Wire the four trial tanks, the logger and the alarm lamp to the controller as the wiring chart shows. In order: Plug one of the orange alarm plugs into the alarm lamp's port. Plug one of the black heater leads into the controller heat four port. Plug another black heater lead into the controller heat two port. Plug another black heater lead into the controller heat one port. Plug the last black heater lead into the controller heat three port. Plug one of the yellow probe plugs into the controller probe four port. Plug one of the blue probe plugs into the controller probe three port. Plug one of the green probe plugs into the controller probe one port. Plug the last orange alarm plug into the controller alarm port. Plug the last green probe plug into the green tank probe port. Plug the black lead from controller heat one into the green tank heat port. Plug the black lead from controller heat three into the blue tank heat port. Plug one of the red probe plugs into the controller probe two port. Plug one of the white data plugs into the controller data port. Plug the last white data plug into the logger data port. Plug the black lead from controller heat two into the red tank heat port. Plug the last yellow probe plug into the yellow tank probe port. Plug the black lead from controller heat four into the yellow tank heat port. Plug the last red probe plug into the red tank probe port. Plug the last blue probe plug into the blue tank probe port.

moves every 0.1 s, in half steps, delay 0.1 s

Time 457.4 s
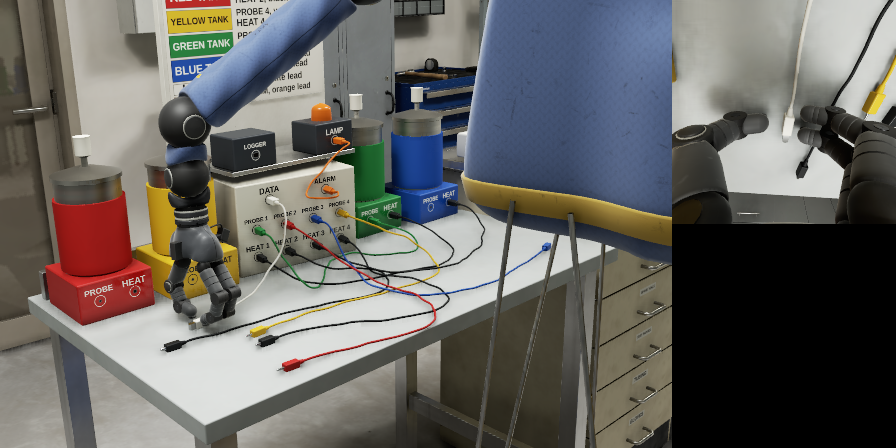C517 R435641582503600492577493437035t500470659i515528661m485528661e515491621

R506498504510510504500
R504498502510510504500
R504498500510510504500
R502500498506508504500
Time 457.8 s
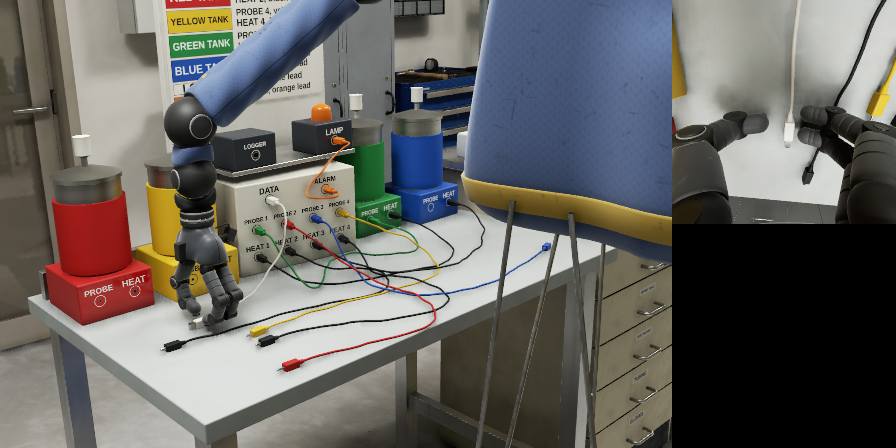C517 R436642583499600500572500431035t500470659i515528661m485528661e516490622

R502502496
R502502498502500500500
R500502498
hold
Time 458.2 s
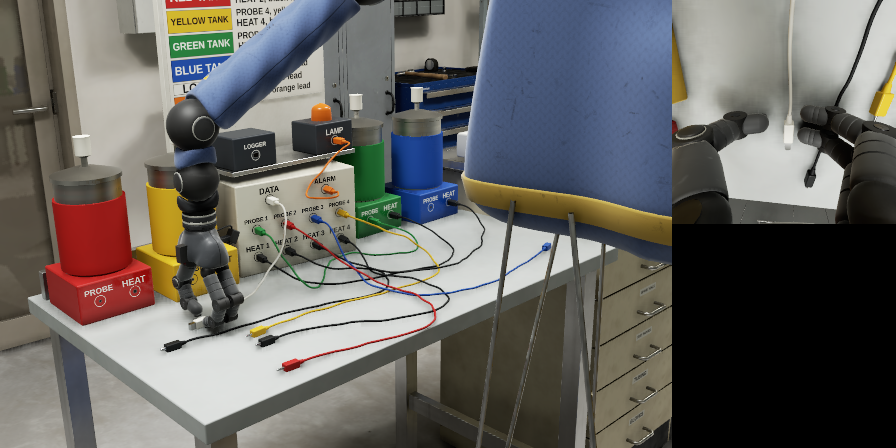C517 R437642583498600502571503429035t500470659i515528661m485528661e516491622

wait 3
R500498498
R498500500
R498500502
R496496502
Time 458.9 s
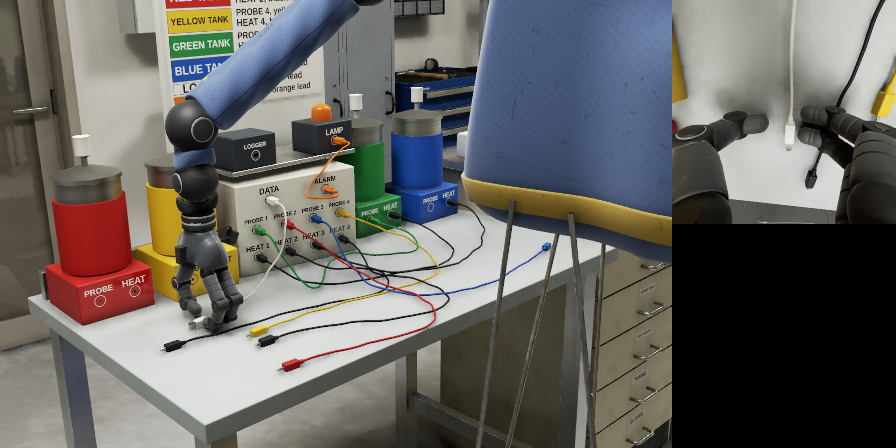C517 R436643583498600502571503429035t500470659i515528661m485528661e516491621

R496494500
R496494500
R498494502
R496492502
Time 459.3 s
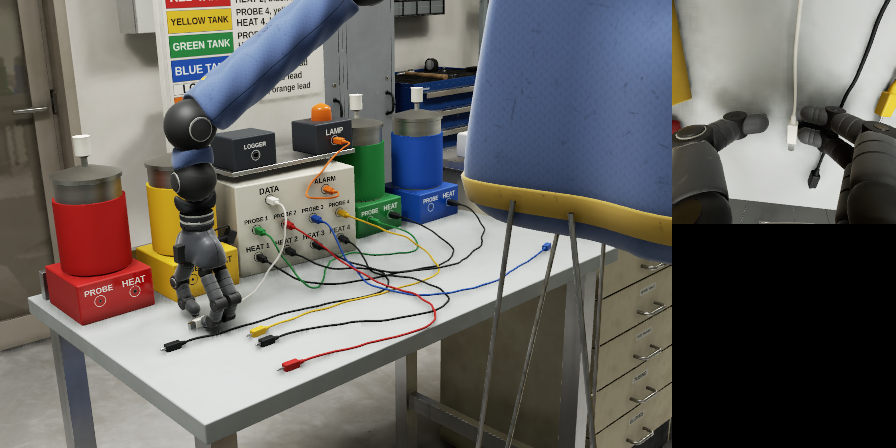C517 R435642584498600502571503429035t500470659i515528661m485528661e516491621

R494492502
R494494502
R496496502
R496496502e494498494
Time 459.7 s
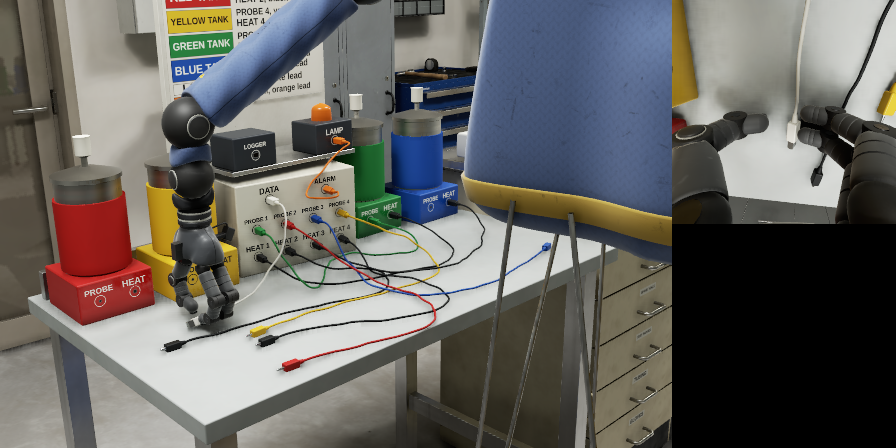C517 R434641585498600502571502429035t500470659i515528661m485528661e515491621

R496494502
R496492502
R496494502
R496496502
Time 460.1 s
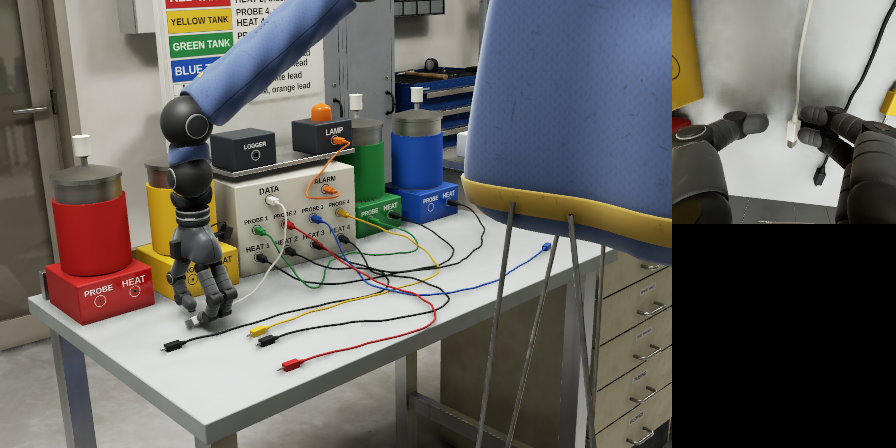C517 R434641586498600502571503429035t500470659i515528661m485528661e515489621

R496496500
R496496500m500500499
hold
hold
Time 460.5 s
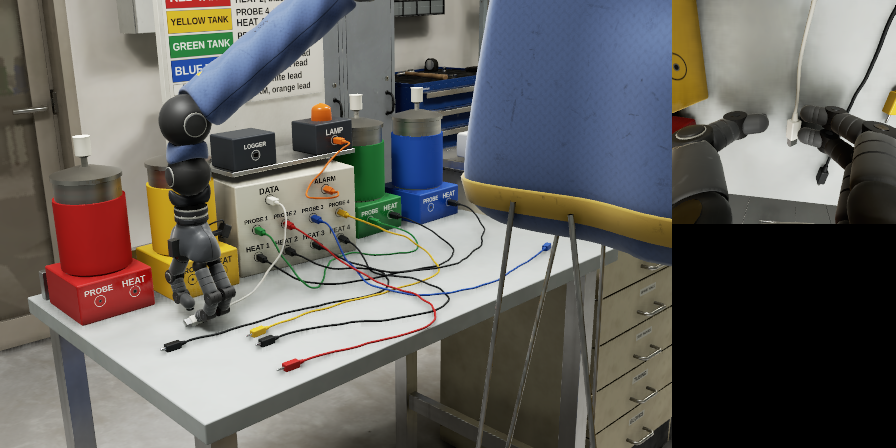C517 R433641587498600502571503429035t500470659i515528661m485528660e515489621

hold
hold
hold
hold
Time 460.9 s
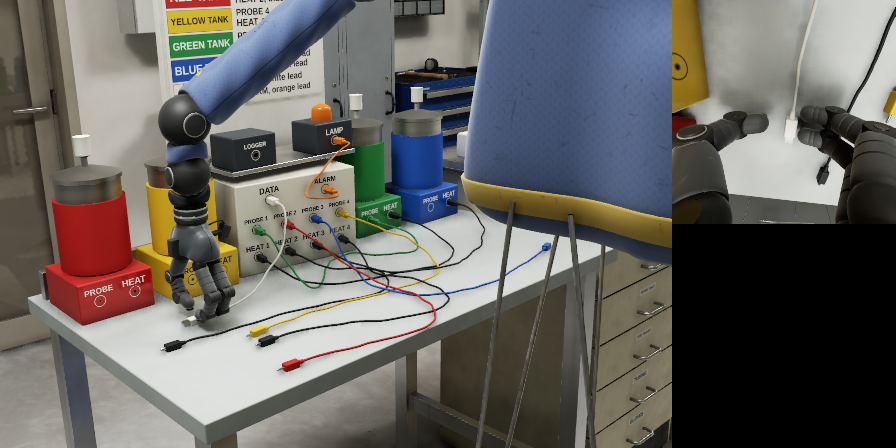C517 R433641587498600502571503429035t500470659i515528661m485528660e515489621

R502498496498500502500t500504500i500496500m500496501
R504498494498498502500t500502499i500498499m500499500
R506498494496496504500t500506497i500494497m500495498
R506496494494494504500t500500499i500498499m500499499
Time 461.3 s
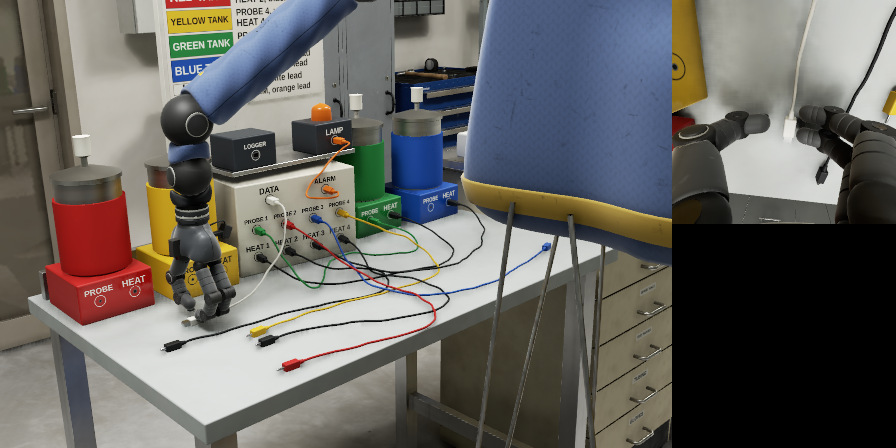C517 R433641586497600501571502430031t500473659i515526660m485526660e515489621

R508496494492494506500t500504498i500495498m500495498
R506496490492492506500t500500501i500500501m500500501
R506498494492492506500t500502500i500498500m500498500
R502498494492492506500t500498502i500502502m500502502
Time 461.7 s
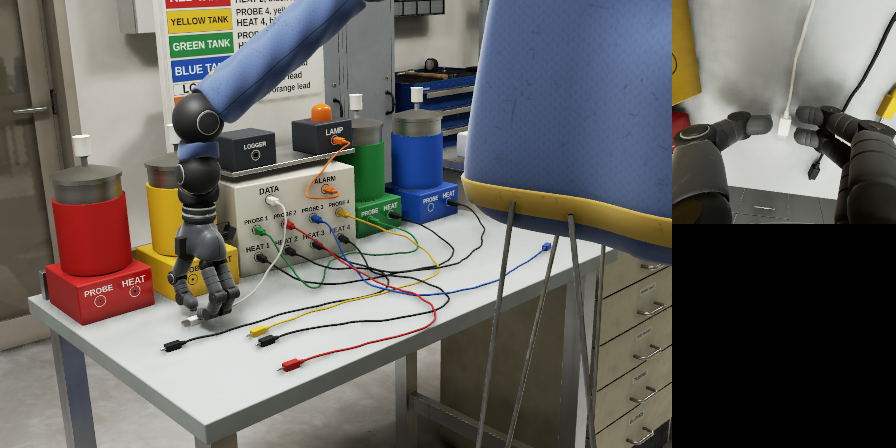C517 R434640585494600496574502433024t500476657i515522658m485523658e520489626

R504500496494496506500t500499501m500501501
R502500498496498504500t500499501
R502502500i500501500
R500504498
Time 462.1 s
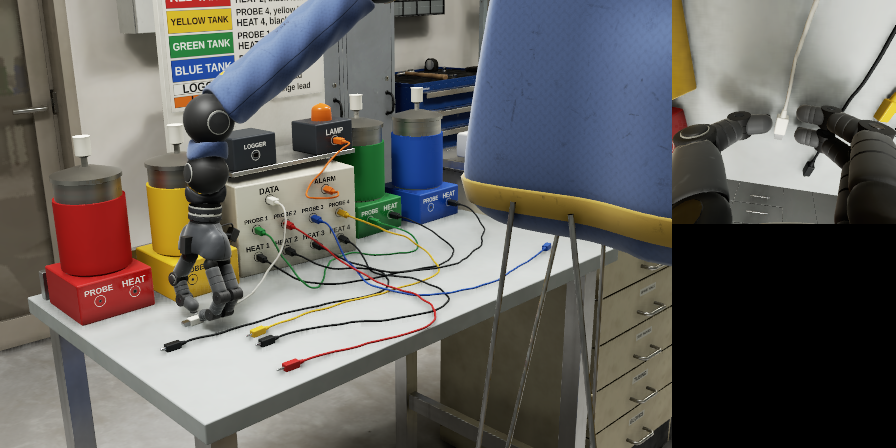C517 R434641585490599491577502436027t500475658i515524660m485524660e523490629

hold
R500502496
hold
hold
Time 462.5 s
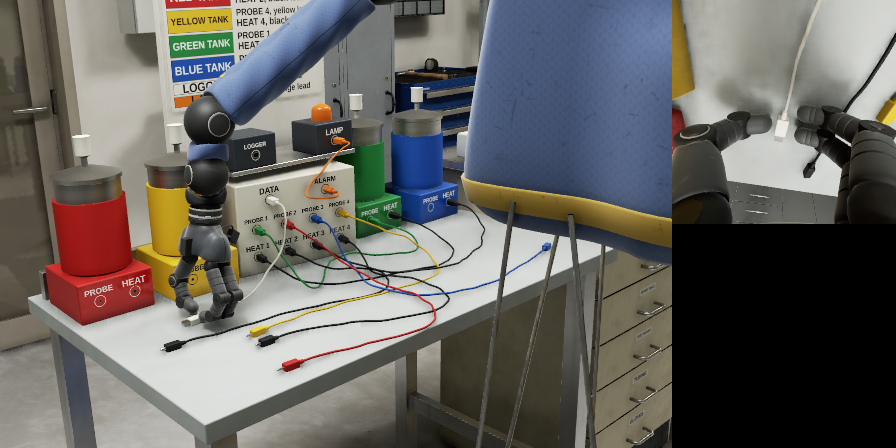C517 R434642585490599491577502436027t500474658i515524660m485524660e523491629

hold
R500498498498500502500
hold
R500500498498500504500
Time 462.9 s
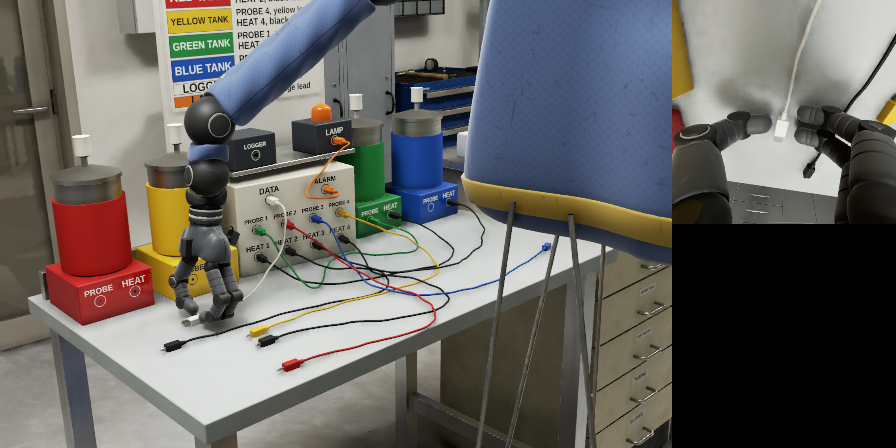C517 R434642585489599490577502436027t500474658i515524660m485524660e524491629

R500500498496500504500
hold
hold
hold
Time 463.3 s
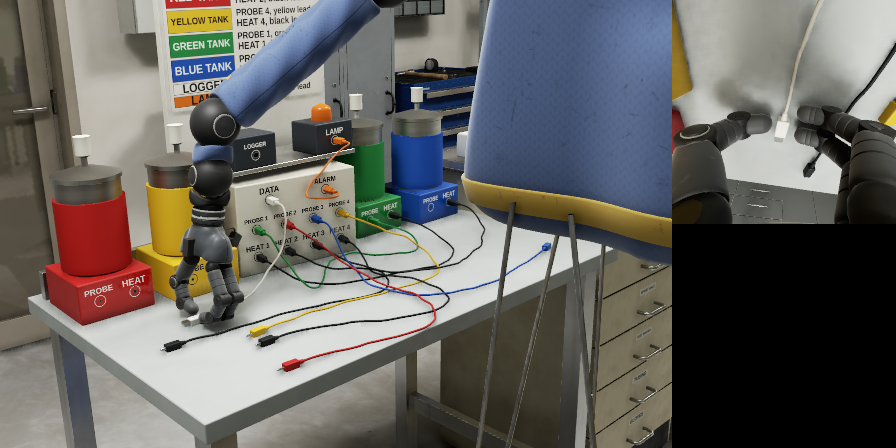C517 R434642585487598488577502436027t500474658i515524660m485524660e526492631

Rt500505500i500495500m500495500
hold
Ri500495500m500495500
Rt500503500i500495500m500495500
Ri500495500m500495500
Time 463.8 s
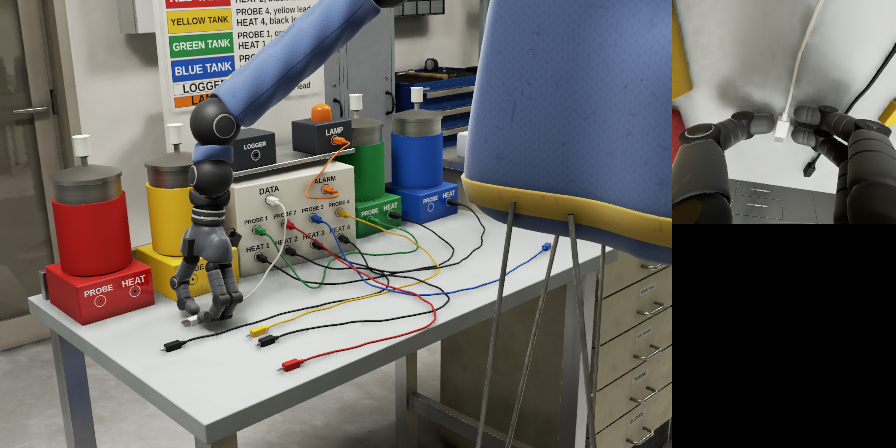C517 R434642585487598488577502436018t500479658i515520660m485520660e526492631

Rt500503500i500495500m500495500
Rt500503500i500495500m500495500
Rt500504500i500495500m500495500
Rt500499500i500495500m500499500
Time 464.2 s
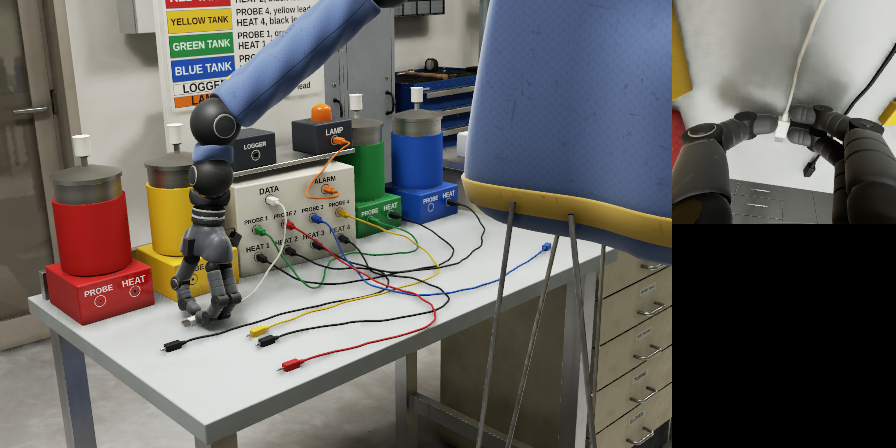C517 R434642585487598488577502436010t500482659i515514660m485514660e526492631

Ri500495500
Ri500494499m500500499
Ri500494500
Ri500494500
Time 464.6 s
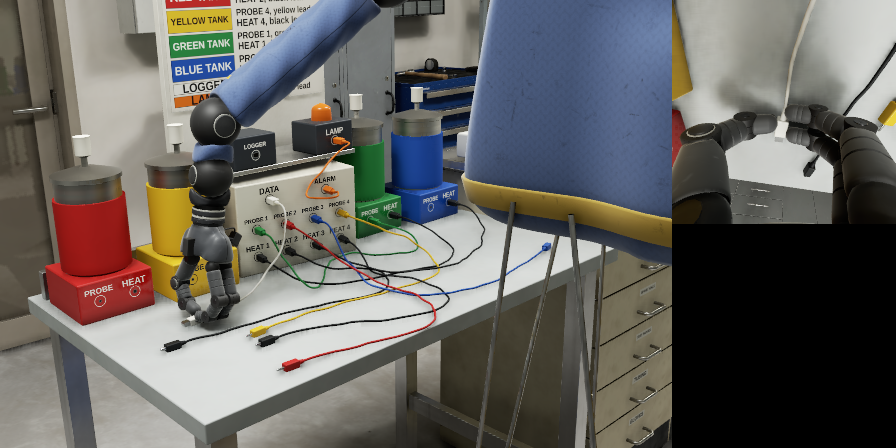C517 R434642585487598488577502436008t500480659i515509661m485513660e526492631

Rt500504498i500498498m500498499
Rt500508497i500496496m500495498
Rt500510496i500495495m500493497
hold
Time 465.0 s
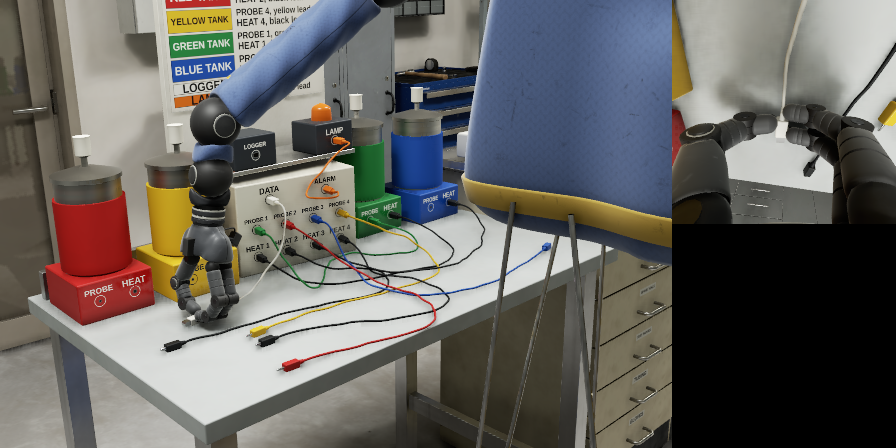C517 R434642585487598488577502436006t500481658i515508661m485513660e526492631

hold
R500498498i500493496
R500494498
R502486500
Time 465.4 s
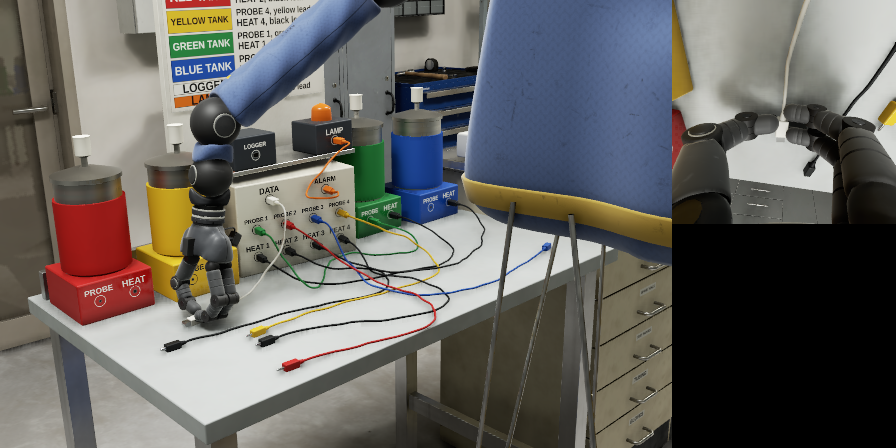C517 R434642585487598488577502436006t500482658i515509661m485513660e526492631

R504476502
R506464502500502500500
R510454502500506500500e512472512
R518436504500510500500
